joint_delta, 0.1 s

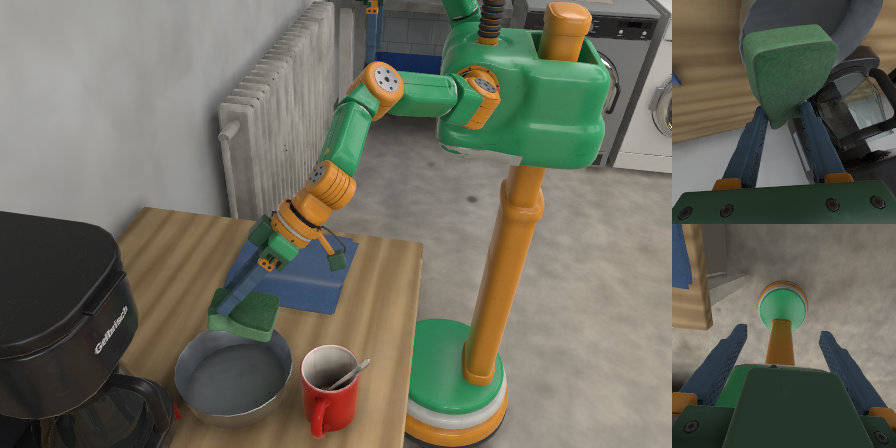R joints 155 -4 -115 64 -21 101 -121, 278 15 1153, 0 0 -100, 0 -100 0, 80. L joints 113 32 112 65 103 51 79, 402 595 969, 60 38 -71, -28 93 26, 35. Torso joints 770. Camera 145 1094 1516, 15 -78 -60, -98 -20 1

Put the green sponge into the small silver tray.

R500501499501499500499500 L435574532398527456509499
